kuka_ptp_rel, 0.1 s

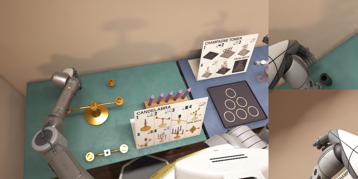R joints -17 37 80 116 -83 62 -138, 316 -593 558, 86 51 -11, 51 -80 30, 104, tips 9 -10 133, 25 112 135, 7 113 135, -11 113 131. L joints 61 32 -69 59 63 -39 26, 829 157 105, -3 -8 -100, -94 35 0, 49, tips 13 -18 133, 25 -84 135, 7 -83 135, -11 -43 71. Torso joints 857. Base. Camera 185 171 1123, 36 -28 -89, -50 -86 7

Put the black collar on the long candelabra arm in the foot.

L: PTP_REL {A1 -0.35, A2 -1.01, A3 -0.08, A4 -1.77, A5 0.34, A6 0.89, A7 -1.01}
L: GRIP(49.6)
